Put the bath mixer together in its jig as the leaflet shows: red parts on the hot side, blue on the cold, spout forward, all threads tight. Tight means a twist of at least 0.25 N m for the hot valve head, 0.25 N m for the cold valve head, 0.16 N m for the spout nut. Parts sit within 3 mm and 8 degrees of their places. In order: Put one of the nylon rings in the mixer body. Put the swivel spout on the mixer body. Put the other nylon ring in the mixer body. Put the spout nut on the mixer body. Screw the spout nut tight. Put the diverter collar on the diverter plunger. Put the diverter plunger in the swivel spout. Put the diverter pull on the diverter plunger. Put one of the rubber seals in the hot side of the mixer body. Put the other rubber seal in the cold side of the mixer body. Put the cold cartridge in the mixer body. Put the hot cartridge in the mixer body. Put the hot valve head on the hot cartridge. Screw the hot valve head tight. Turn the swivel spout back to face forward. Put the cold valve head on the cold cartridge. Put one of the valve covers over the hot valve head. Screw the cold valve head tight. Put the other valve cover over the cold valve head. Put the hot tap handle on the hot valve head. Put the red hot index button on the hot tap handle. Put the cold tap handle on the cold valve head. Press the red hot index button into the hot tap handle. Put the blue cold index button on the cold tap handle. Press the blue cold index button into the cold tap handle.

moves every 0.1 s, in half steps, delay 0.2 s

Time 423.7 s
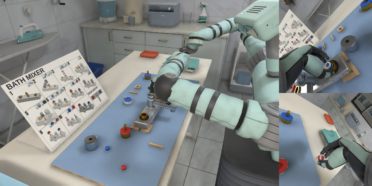C530 R562617534500600500483500599013t513526604i521552605m505551605e637560532 L520628473500600500597500474031t513483604i520439605m505439605e521579394

hold
L501480496
L501464496
L500458494
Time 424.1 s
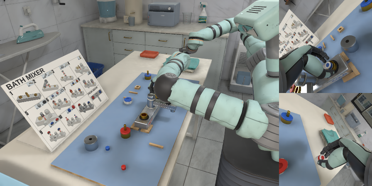C530 R562617534500600500483500599013t513526604i520552605m505551605e637560532 L520627473500600500597500474031t513483604i520438605m505439605e521579394

L498458491t500502500i500498500m500498500
L497456489500496500500
L494454486500492500500t500503500i500497500m500497500
L488456478500492500500t500503500i500497500m500497500
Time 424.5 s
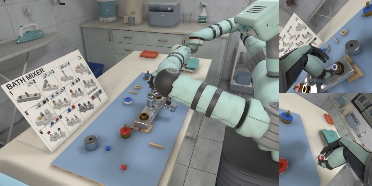C530 R562617534500600500483500599013t513526604i520552605m505551605e637560532 L519617472500600500597500475034t513484604i520437605m505437605e522572393

L480462467500490500500t500503500e492486479
R501496496 L472470452500488500500t500504500i500497500m500497500
L468480440498486499500
L460488430498484499500t500504500i500496500m500496500
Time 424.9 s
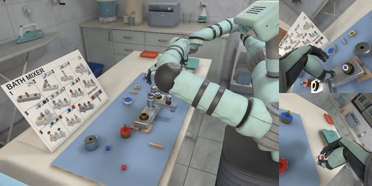C530 R562617534500600500483500599013t513526604i520552605m505551605e637560532 L516610467500600500598500482039t512487604i520434605m505434605e521568389

L456496424499484502500t500502500i500498500m500498500
L454500422500484500500t500504500i500496500m500496500
L454500424498482499500t500502500i500498500m500498500
L454502424498482499500t500505500i500495500m500495500e487508444
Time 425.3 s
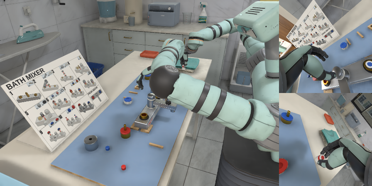C530 R562617534500600500483500599013t513526604i520552605m505551605e637561532 L506609452499600500600501493046t512490604i520431605m505431605e517565377

L456502424500484500500t500502500i500499500m500498500
L459504425500484500500t500505500i500495500m500495500
L461512428498484499500
L460522430498482499500
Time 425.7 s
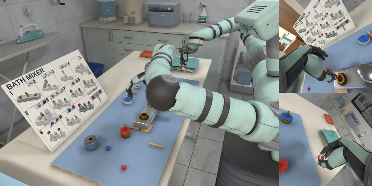C530 R562617534500600500483500599013t513526604i520552605m505551605e637559532 L496610435500600500600500506054t512494604i520427605m505427605e514565362

L460530432500482500500
L464538439499482502500
L470542452498482501500
L482540468
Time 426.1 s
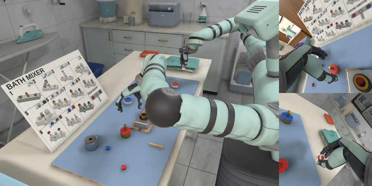C530 R562617534500600500483500599013t513526604i520552605m505551605e637560532 L487616420500600500598500519061t512497604i520424605m505424605e513568350

L490540478500498500500e493536488
L495540488
L499536498
L502520501
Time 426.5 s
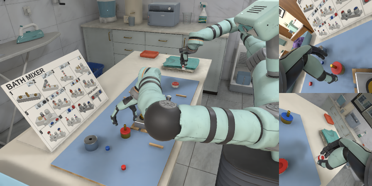C530 R562617534500600500483500599013t513526604i520552605m505551605e637560532 L483626414500600499597500525061t512497604i520423605m505424605e513574345

hold
Rt501511497i498495499
hold
hold
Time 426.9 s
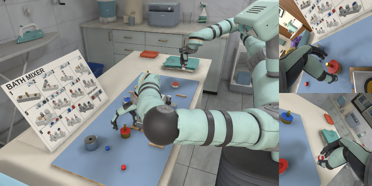C530 R562617534500600500483500599013t513526604i520552605m505551605e637560532 L483630414500600499597500525061t512497604i520423605m505424605e512577345

hold
hold
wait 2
L500512500t501496500i500502500m500501499
L498528499t501492500i499504500m500503499
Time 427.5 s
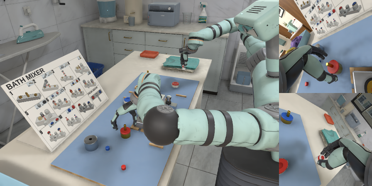C530 R562617534500600500483500599014t514526604i519552606m505551605e637560532 L483630414500600499597500525061t512497604i520423605m505424605e512577345

L498532499t500496500i500505500m500504500
L501528498t500494500i500504500
L502516499t500501500i500501500
Lm500501500
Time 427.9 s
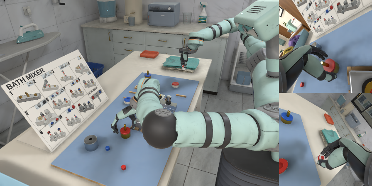C530 R561617534500600500483500599014t514526604i519552606m505551605e637560532 L482636414500600499597500525052t513492604i520428605m505427605e511580345

hold
Lt500497500i500503500m500503500
Lt500495500i500505500m500505500
Lt500495500i500505500m500505500
Lt500495500i500505500m500505500
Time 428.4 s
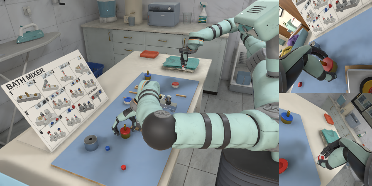C530 R562617534500600500483500599014t514526604i519552606m505551605e637560532 L482638415500600499597500525046t513490604i520431605m505430605e511581346

Lt500496500i500505500m500505500
Lt500496500i500505500m500505500
Lt500501500i500504500m501500500
Lt500498500i500501500m500501500
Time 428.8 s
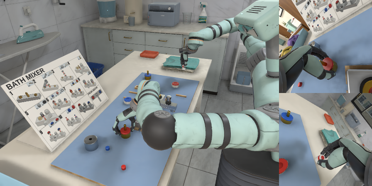C530 R562617534500600500483500599014t514526604i519552606m505551605e637560532 L482638415500600499597500525038t513486604i520436605m505435605e511581346

Lt500491499i500503500m500504499
Lt501487498i499504499m499506498
hold
Lt501488498i499506499m500507499
Lt500489498
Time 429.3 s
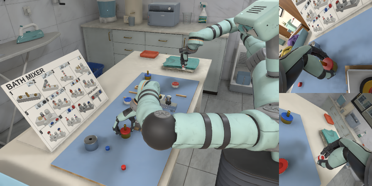C530 R562617534500600500483500599014t514526604i519552606m505551605e637560532 L482638415500600499597500525035t513485604i520437605m505436605e511581346

hold
Rt499511497i500494498m500495498
hold
hold
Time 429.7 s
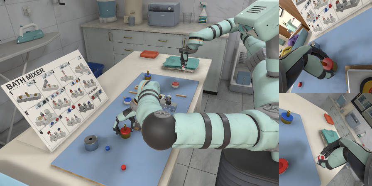C530 R562617534500600500483500599014t514526604i519552606m505551605e637560532 L482638414500600499597500525035t513485604i520438605m505437605e511581346

hold
R490480478500490500500 L503486497
R475464457500480500500 L503474497
R468460447500478500500 L499466496
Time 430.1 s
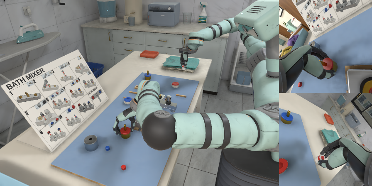C530 R561617533500600500482500598013t512525604i520551605m506552605e637560532 L482637414500600499597500525035t513485604i520438605m505437606e511581346

R465466442499476502500t502511497i499496498 L496460493
R463474435499472502500 L491454487500502500500t501487498m500507498
R460480430500468500500 L489450482500504500500t501485497i500507499m500508498
R457488427500464500500 L483446478500506500500t501483497
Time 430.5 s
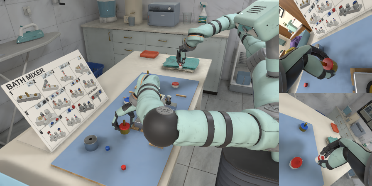C530 R553609521500600500464499593013t513525604i520552605m506552605e631556531 L481630413500600499597500525035t513485604i520438605m505437606e512578345

R453492426498464501500 L478446475500508500500
R453494426498464501500 L476454470500508500500m499509497
R454494424500464500500 L471462464500510500500
R453494419500464500500e441484474 L468468461500510500500
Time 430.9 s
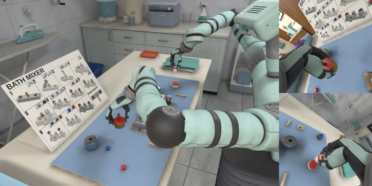C530 R543607505500600500441500581013t513526604i520552605m506552605e621551528 L477619409500600499598500520034t513484605i521438605m506436606e514574339

R451496419498464501500 L464472458499510502500
R450496421498464501500 L463474456499510502500
R448496420499464502500 L466474459500510500500
R448496420499464502500 L480482475
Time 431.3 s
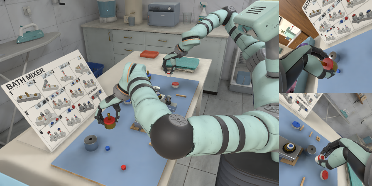C530 R532607488501600500421500562013t513526604i520552605m506552605e609548522 L469613400500600499599500512034t513484605i521438605m505437605e516573332

R450494421498464501500 L496492493
R450494421498464501500
R452494421499464504500
R456494424499464504500
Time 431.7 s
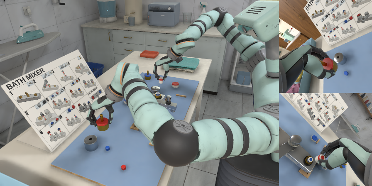C530 R519607467501600501406501535013t513526604i520552605m506552605e592548513 L465611395500600499600500509034t513484605i521438605m505437605e517574327

R458494429498464501500
R463500433498472501500
R469506437499478502500
R472508438499482502500
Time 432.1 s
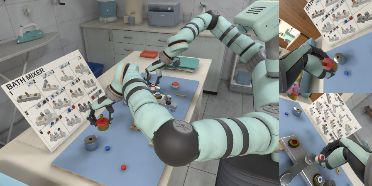C530 R511606453501600500401501513013t513526604i520552605m506552605e584550507 L465611395500600499600500509034t513484605i521438605m505437605e517574327

R476508441499482502500
R476508447499482502500
R478512454498484501500 Li498508498
R485520466498490501500
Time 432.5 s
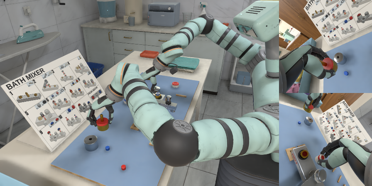C530 R504609439501600501400501498013t513526604i520552605m506552605e575552498 L465611395500600499600500509034t513484605i521438605m505437605e517574327

R490524478
R496526486
R502526494499500502500
R503526497
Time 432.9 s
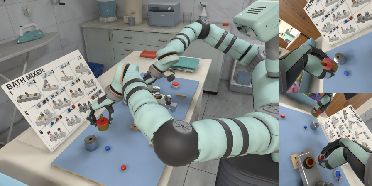C530 R501614432501600500400501492013t513526604i520552605m506552605e570556493 L465611395500600499600500509034t513484605i519438605m505437605e517574327

R502524499
R504524501
R504520501
R504510501
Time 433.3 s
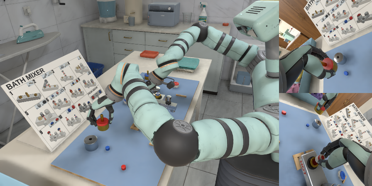C530 R501621431500600500400500492013t513526604i520552605m506551605e568560492 L465611395500600499600500509034t513484605i519438605m505437605e517574327

hold
hold
hold
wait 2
R505498506 L503496503
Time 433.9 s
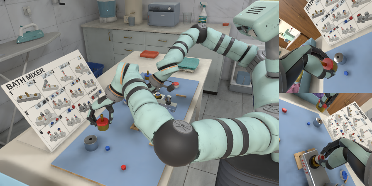C530 R501623431500600500400500492013t513526604i520552605m506551605e567561492 L465611395500600499600500509034t513484605i519438605m505437605e517574327

L505494504
hold
hold
hold
R503500503
